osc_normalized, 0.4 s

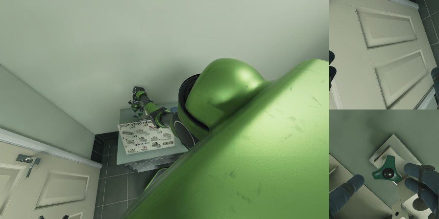R 600 -346 144, 0 0 -100, 21 -98 0, 54, tips 0 -36 145, 12 35 146, -12 36 147. L 427 422 184, 68 18 -71, -68 -18 -71, 126, tips 0 75 145, 12 -74 147, -12 -74 147. Base. Head -52 55. Camera 78 -58 994, 35 -45 -82, -79 -61 0

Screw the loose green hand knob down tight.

[0.000, -0.009, -0.061, 0.000, -0.004, 0.257, 0.14, 0.000, 0.000, 0.000, 0.000, 0.000, 0.000, 0.000, 0.000, 0.000, 0.000, 0.000, 0.000, 0.000, 0.000, 0.000, -1.00, 0.000, 0.000, 0.000, 0.000, 0.000, 0.000, 0.000, 0.000, 0.000, 0.000, 0.000, 0.000, 0.000, 0.000]
